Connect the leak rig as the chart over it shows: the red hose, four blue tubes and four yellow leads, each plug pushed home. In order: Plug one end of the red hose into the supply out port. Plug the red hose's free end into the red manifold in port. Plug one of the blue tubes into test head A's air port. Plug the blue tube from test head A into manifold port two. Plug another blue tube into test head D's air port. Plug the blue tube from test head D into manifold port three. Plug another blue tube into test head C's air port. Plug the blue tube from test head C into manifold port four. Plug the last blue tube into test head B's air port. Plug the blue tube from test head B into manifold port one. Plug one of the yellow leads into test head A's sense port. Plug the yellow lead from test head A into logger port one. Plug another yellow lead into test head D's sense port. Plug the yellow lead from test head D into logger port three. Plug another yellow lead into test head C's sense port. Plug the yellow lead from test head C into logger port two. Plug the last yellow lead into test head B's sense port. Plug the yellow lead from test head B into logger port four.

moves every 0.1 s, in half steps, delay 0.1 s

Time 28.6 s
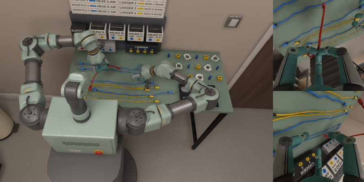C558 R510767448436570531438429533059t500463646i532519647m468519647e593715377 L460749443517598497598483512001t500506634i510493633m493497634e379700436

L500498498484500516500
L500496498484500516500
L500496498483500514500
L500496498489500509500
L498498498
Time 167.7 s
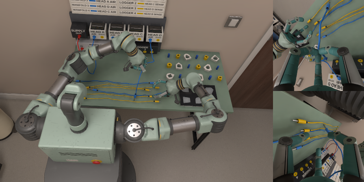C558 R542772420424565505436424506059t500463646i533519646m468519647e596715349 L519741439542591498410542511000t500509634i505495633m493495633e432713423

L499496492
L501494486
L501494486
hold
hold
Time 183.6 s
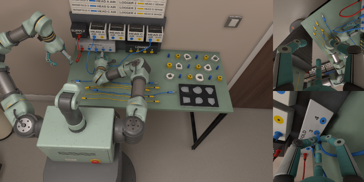C558 R455775493497520598492597479008t500489646i513507646m491505646e515723426 L415716432517598499502500600074t500545646i539478646m461478647e346686408

hold
R503496510t500520488i474486482m525486481
R502496522t500522486i472484479m528484478
R503496532i471484478m528484477
R505496534
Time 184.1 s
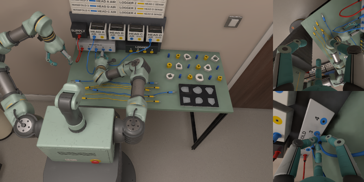C558 R455775495497521598492597479007t500490645i513507646m491505646e514723426 L415715431517598499502500600074t500545646i539478646m461478647e346686408

R506496540
R508498539
R507498533
hold
R507498513
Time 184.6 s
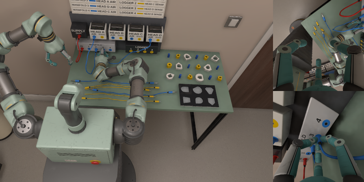C558 R454775500497521598492597479007t500490645i512507646m491504645e512723426 L415715431518598499502500600074t500545646i539478646m461478647e346686408

R507496511e496492500
R508498503e498492500
R508498497
R508498495
hold
hold
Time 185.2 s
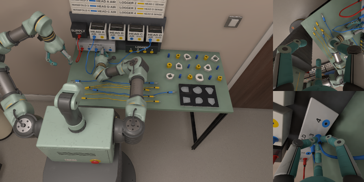C558 R454775500497521598492597479007t500490645i512507646m491504646e512722426 L415716432518598499502501600074t500545646i539478646m461478647e346686408

hold
Rt500518489i475485482m525487481
Rt500505496i488493492m511495492
Rt500489500i504503499m493505499
Rt500484501i510506501m487509501
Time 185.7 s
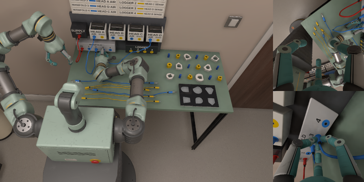C558 R455775499497521598492597479009t500488645i513507645m490505646e513722426 L415716432518598499502500600074t500545646i539478646m461478647e346686408

Rt500484502i512507502m486510502
R502496496t500492502i509505502m488508502
Ri503502500m492506500
Rt500501500m495504500
Rm497502500
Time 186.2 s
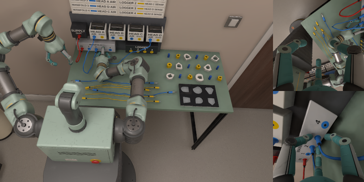C558 R455774499498521598492597479040t500473647i523514646m474516647e513722426 L415716432517598499503500600074t500545646i539478646m461478647e346686408

Rm499500500
R500492484500500502500m500499500
R498482464498502504500m501498500
R496470444495504507500m502498500
R495458432491506509500m502498500
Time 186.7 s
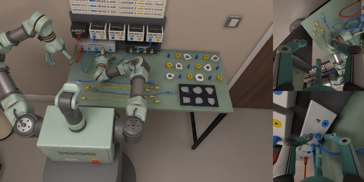C558 R455773496498521598490597479039t500474647i523513646m474515647e514722426 L415716432517598499502501600074t500545646i539478646m461478647e346686408

R497454428485510514500m502498500e518476500
R499456428482512518500m502499500
R499462434476516522500
R500464438474518525500
R498470442473518527500
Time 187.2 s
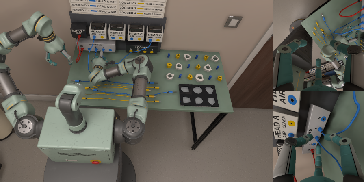C558 R454765481502534594476592468037t500474647i523514646m477514646e518718426 L415715432518598499502500600074t500545646i539478646m461478647e346687408

R498476442471518527500
R498478444471520527500
R498478444471520527500
R499480446471520527500
R501478450469520529500
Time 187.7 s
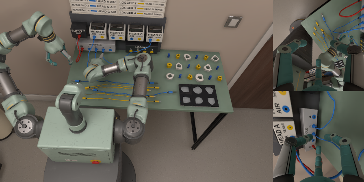C558 R453761469506554584453576454037t500474647i523514646m477514646e519714426 L415716432517598499502500600074t500545646i539478646m461478647e346687408

R507480451469520529500
R511480453469520529500
R514482454471520529500
R516482456471520529500
R518482458471520527500
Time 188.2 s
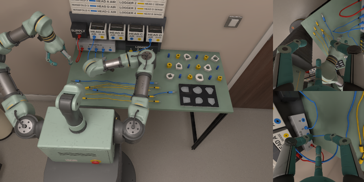C558 R455758460503571570433554448037t500474647i523514646m477514646e522707425 L415716432518598499502501600074t500545646i539478646m461478647e346687408

R520480456469518527500
R522480456469518529500
R528482457469518529500
R538486458471520529500t500491500i508504500m493504500 L522508500t500493494i493504492m507504492
R554488458471520527500t500489500i510505500m491505500e582514474 L559528506500502504500t500489490i490506487m510506487
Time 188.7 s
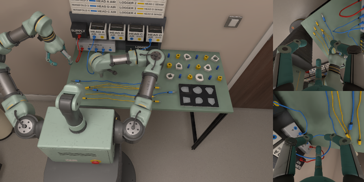C558 R459754449494586550416523451038t500473647i523514646m477514646e532702422 L415716432518598499502500600073t500545646i539478646m461478646e346687408

R574492456471520527500 L592548513501504508500t500488488i489506488m511506488
R596498456469520529500 L610558515501504510500t500490492i491505493m510505493
R612502457469518529500m498501500 L612562517501502510500i491505498m510505498
R620504456469518529500 L610562517501502510500t500496498i490505499m510505499
R620502454471518529500 L606564517503502510500t500497499i495503500m505503500
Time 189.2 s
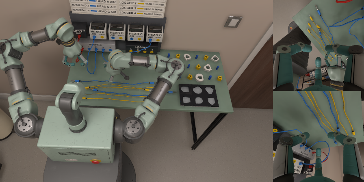C558 R478754440481593531408493462059t500463647i533518646m468519647e555706412 L434727435512599499504501600037t500528633i522487633m478487633e361690418

R620502454471520527500 L600568518503504508500t500495500i495503500m505503500
R620502458471520527500 L590574519503504508500t500493500m503502500
R619504460469518527500 L579580522501504508500t500495500i497502500
R619506462469518529500 L567588525501502506500t500496500
R619504460469520529500 L555598527501502506500t500501499i499501499m501501499
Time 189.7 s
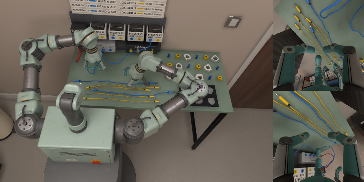C558 R501755431466593516407469478059t500463647i533519646m468519647e581713387 L454741439505600499507500600023t500521633i516491633m484491633e383696426

R618504458471520527500 L543604528t500498498i496503497m504503497
R618506456471520527500 L531604529502502504500t500498500i500500499m500501500
R597506462476516522500 L521598532t500498500i498501499m502501499
R556502476 L513594531502500502500t500496498i495502497m505502497
R519500490 L507590531t500499501i501499502m499499501
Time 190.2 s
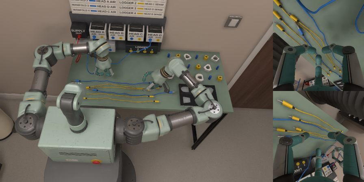C558 R529757422446584502416446502059t500463647i533519646m468519647e593716360 L464766447501600499508501600017t500518632i513493631m487493631e395708429

R500498498498500500500 L501588530i503498502m497498502
L499568526e514556499
L497540514e510534499
Le506514499
hold
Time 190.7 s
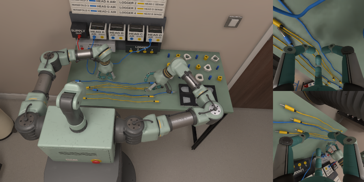C558 R530757422446584501416446503059t500463647i533519646m468519647e594716358 L465781453501600500508500600019t500517633i515491632m485491632e398720429

hold
hold
hold
hold
R496498498 L498496498
R494498499 L498496498
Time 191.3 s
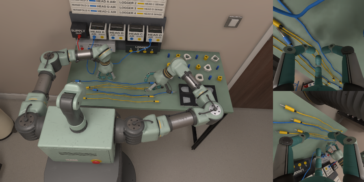C558 R530757421446584501416446503059t500463647i533519646m468519647e594716358 L465781453501600500508500600019t500517633i515491633m485491633e398720429

hold
hold
hold
L498518496500498500500
L497538492500496500500
L497552490
